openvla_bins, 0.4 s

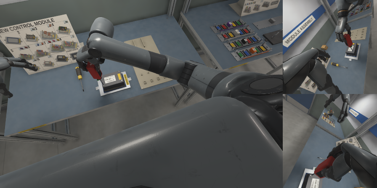R -239 -127 605, 0 38 93, -100 -3 1, 35, tips 23 20 124, 26 73 125, 6 71 124, -14 66 120. L -460 -51 476, 0 40 92, -34 86 -38, 96, tips 17 16 120, 29 -109 121, 6 -110 123, -18 -110 119. Base. Head -20 66. Camera 1637, 0 -40 -91

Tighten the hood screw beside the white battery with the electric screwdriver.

128 127 127 127 128 128 55 127 128 128 128 128 128 128 128 128 128 127 128 128 128 128 128 128 128 255 128 128 128 128 128 128 128 128 128 128 128 128 128 128 128 128 128
